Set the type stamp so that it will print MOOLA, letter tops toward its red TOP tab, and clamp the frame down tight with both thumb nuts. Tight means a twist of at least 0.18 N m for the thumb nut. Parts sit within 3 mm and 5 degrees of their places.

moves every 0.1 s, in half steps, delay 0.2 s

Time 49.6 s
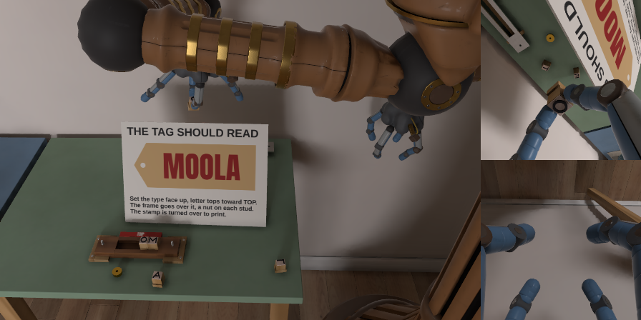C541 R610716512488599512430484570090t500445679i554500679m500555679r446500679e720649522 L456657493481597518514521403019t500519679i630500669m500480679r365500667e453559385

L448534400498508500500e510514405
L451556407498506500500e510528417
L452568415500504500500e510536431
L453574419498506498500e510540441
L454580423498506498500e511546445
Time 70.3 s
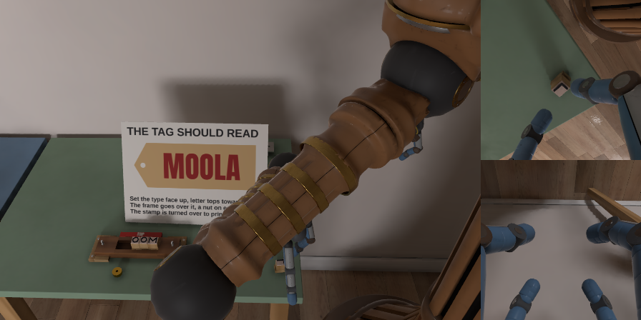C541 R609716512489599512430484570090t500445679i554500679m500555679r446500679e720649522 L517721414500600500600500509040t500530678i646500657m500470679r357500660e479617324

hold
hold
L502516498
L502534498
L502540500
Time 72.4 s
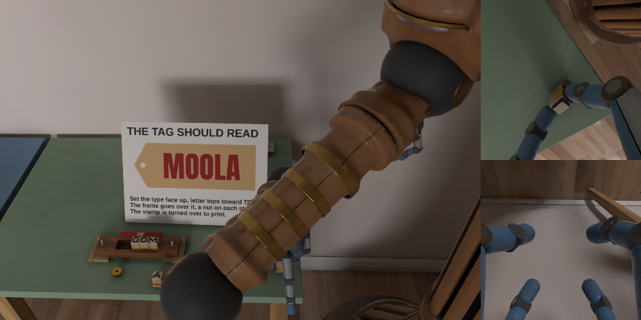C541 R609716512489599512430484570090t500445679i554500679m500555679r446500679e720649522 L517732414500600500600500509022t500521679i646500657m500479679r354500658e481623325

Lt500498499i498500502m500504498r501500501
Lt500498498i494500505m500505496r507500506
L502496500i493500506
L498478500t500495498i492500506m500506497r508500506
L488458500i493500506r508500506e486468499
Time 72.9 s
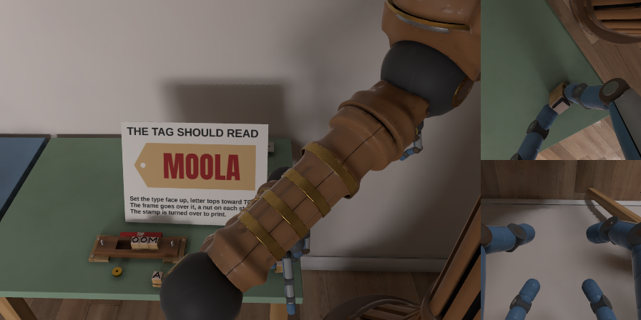C541 R609716512489599512430484570090t500445679i554500679m500555679r446500679e720649522 L517731414500600500600500509020t500521679i642500661m500481678r359500662e481623325

L462452505505502503500i493500505m500505499r508500505e483450493
L433456512507502505500i493500505m500506498r506500504
L409462514508500509500
L393468515511500514500
L389474516509500515500e492454491
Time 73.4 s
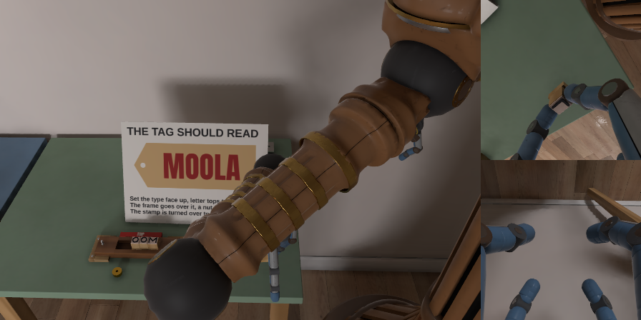C541 R609716512489599512430484570090t500445679i554500679m500555679r446500679e720649522 L499719417494600505599505509020t500519679i631500669m500480679r369500668e477610322

L387480516506504513500e481448505
L387482518502526510500i499500501r501500501
L387484518497550509500
L387486518496564511500
L389490518496570511500e456406563
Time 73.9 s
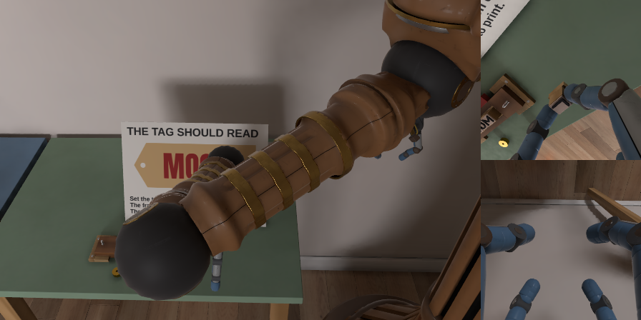C541 R609716512489599512430484570090t500445679i554500679m500555679r446500679e720649522 L467714422487599510597515482020t500519679i631500669m500480679r369500669e470592326

L397492516495572509500
L407492514495572507500
L421494512495562505500
L435496510496552503500e476440573
L442498506498548500500e480448573
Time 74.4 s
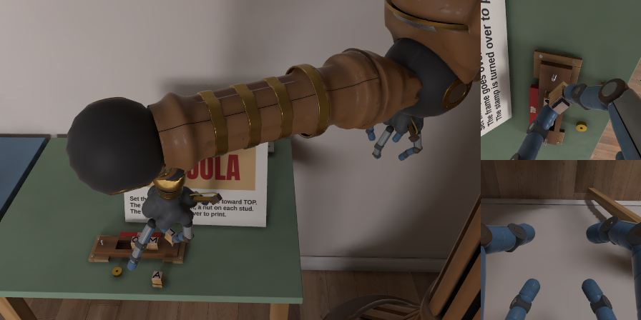C541 R609716512489599512430484570090t500445679i554500679m500555679r446500679e720649522 L440713427488598514565518427020t500519679i630500670m500480679r370500669e460569344

L445498508500544500500e487472553
L450498507500540502500e494500521
L452500506500538502500e500534486
L454502506502538500500e504564465
L450506505504542499500e508584456
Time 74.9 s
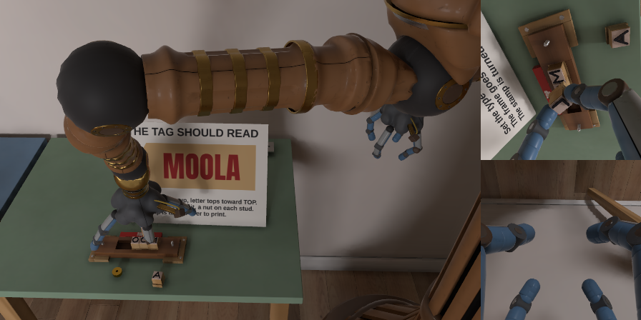C541 R609716512489599512430484570090t500445679i554500679m500555679r446500679e720649522 L426713429494598517534518408020t500519679i630500670m500480679r370500669e457565354

L446510507504546501500e510598464
L452516506504540501500e509592480
L468520506503528504500e505570495
L484514503501516504500
L498506500
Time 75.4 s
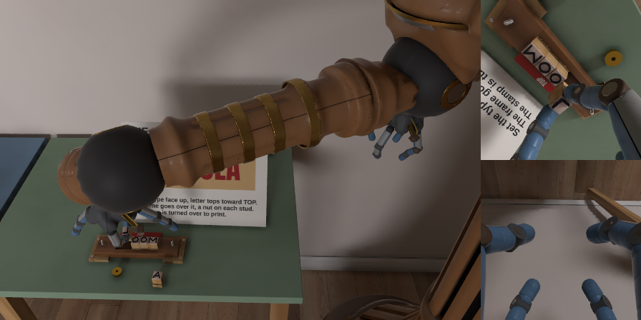C541 R609716512489599512430484570090t500445679i554500679m500555679r446500679e720649522 L413718431502598521497521402020t500519679i630500670m500480679r370500669e460588345

hold
hold
hold
hold
L502510502496500499500
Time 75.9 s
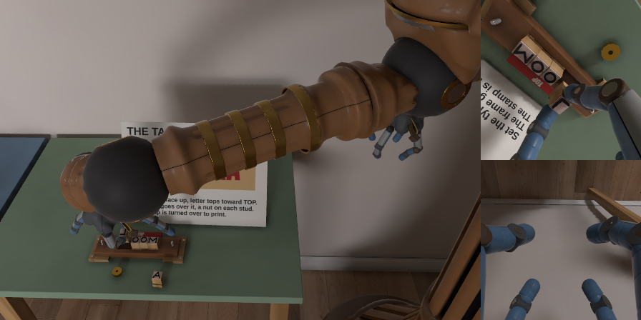C541 R609716512489599512430484570090t500445679i554500679m500555679r446500679e720649522 L413718431501598521496521402020t500519679i630500670m500480679r370500669e460589345

L503522504493500497500
L503524506494500499500
L505520503492500501500
L504516501494500501500
L504512501496500501500
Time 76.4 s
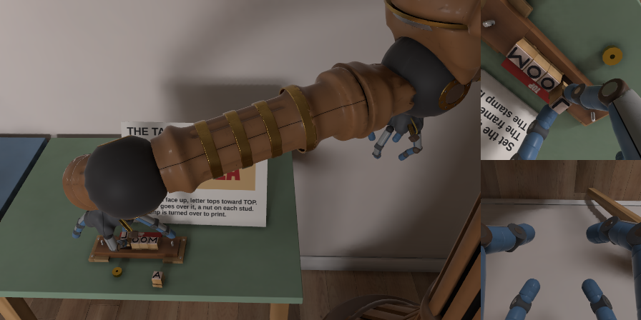C541 R609716512489599512430484570090t500445679i554500679m500555679r446500679e720649522 L413724432502599516496516401020t500519679i630500670m500480679r370500669e458592351

L504506497494500501500
L503500495494500501500
L502498500488500502500e492502526
L503500506482500501500e491510538
L503504508484500501500
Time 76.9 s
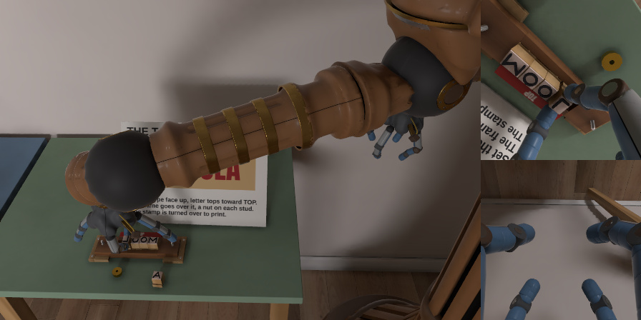C541 R609716512489599512430484570090t500445679i554500679m500555679r446500679e720649522 L413726432502600507496507400020t500519679i630500670m500480679r370500669e457593355

L503506508488500500500
L505506503492500501500
L506506501
L506504501
L506500501
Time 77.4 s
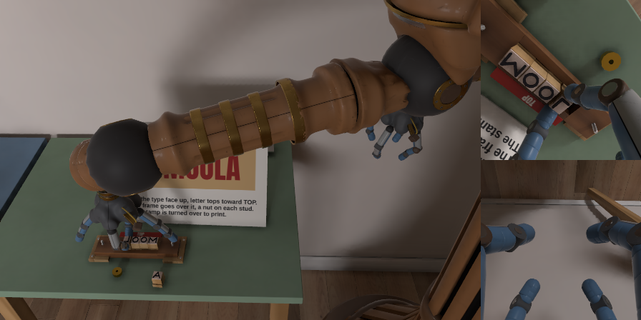C541 R609716512489599512430484570090t500445679i554500679m500555679r446500679e720649522 L413729432501600499496499400020t500519679i630500670m500480679r370500669e455594362

hold
L504500499
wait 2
Lt500498499m500505498
Lt500499499m500502499
Lt500501500m500499500
Lt500501500m500498500
Lt500502500m500498500
Lt500503500m500497500
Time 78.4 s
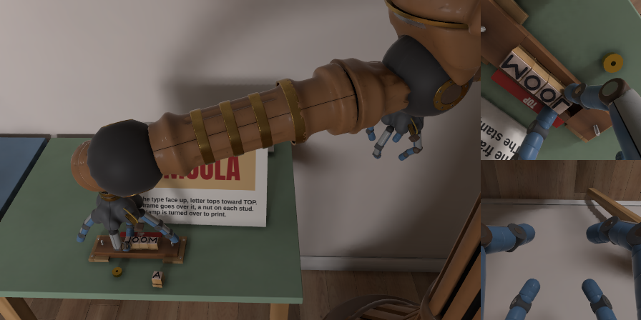C541 R609716512489599512430484570090t500445679i554500679m500555679r446500679e720649522 L414729433501600499496499400022t500521679i630500670m500479680r370500669e455594362

Lt500506500i503500498m500494500r497500498
Lt500508500i509500494m500492500r491500494
Li512500491r488500491
Li511500491r489500491
Lr492500494
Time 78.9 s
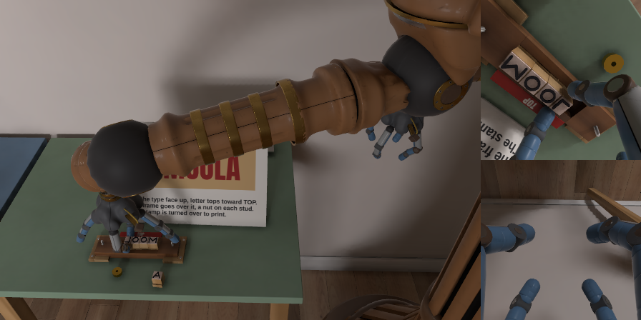C541 R609716512489599512430484570090t500445679i554500679m500555679r446500679e720649522 L414729432501600499496499400036t500528679i636500666m500472679r365500666e455594362

Li505500496r495500496
L502494500i503500497m500500499
L502476500i503500497r499500499
L506460497503500504500i505500496
L515452483505502517500i503500497e511470445
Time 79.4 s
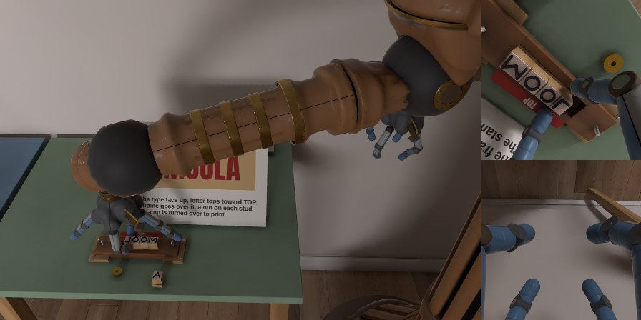C541 R609716512489599512430484570090t500445679i554500679m500555679r446500679e720649522 L414727433501600499496499400040t500530679i639500663m500470679r355500658e455593361

L527452471508504533500i503500497e522468417
L543458458511504539500i505500496
L557468443508504535500i505500496
L564480436503504520500
L567494429498506498500i505500496e527474444
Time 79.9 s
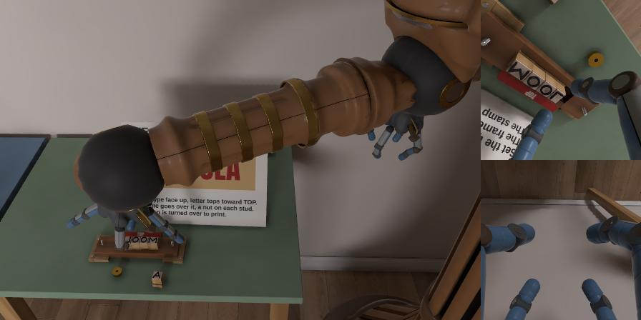C541 R609716511489599512430484570090t500445679i554500679m500555679r446500679e720649522 L420716425477597506493504400040t500530679i639500663m500470678r354500657e462584339

Re498504500 L557508433490506477500i503500497e514476473
L545520445487504462500e505496491
L530526464491502461500i503500497e497514507
L519528480495502472500i504500496e494516511
L510522490497502484500
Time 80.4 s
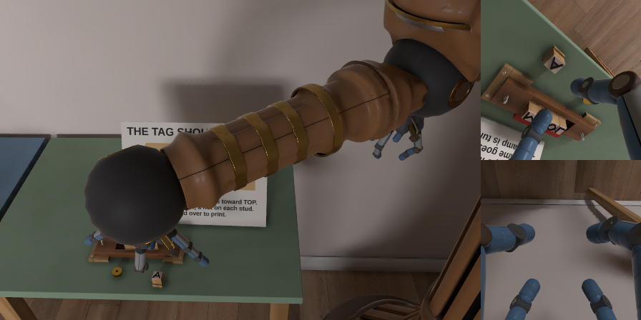C541 R609716512489599512430484570090t500445679i554500679m500555679r446500679e720649522 L435718408490599502489501401040t500530679i643500661m500470678r354500657e467582330

L505508495
Li503500497
hold
hold
L502516502i503500497
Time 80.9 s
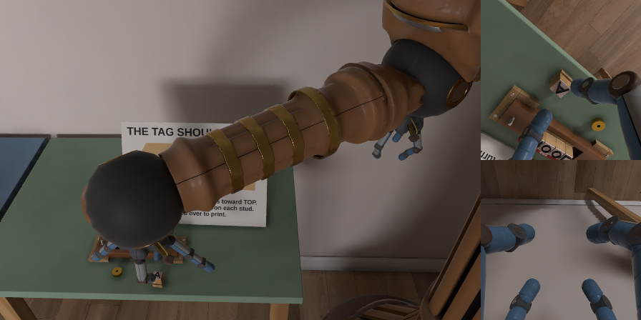C541 R609716512489599512430484570090t500445679i554500679m500555679r446500679e720649522 L437722406500600500488500401040t500530679i642500661m500470678r354500657e466584331

L502534502500498500500
L504540499
L504534499i503500497
L504522499
L502510500i503500497e504524499
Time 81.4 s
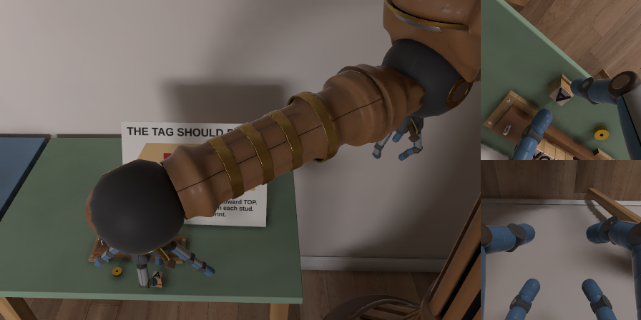C541 R609716512489599512430484570090t500445679i554500679m500555679r446500679e720649522 L437729406501600500489500401040t500530679i641500662m500470678r354500657e466590333

L502504500i503500497
Li506500494
hold
hold
Lt500495500m500504500
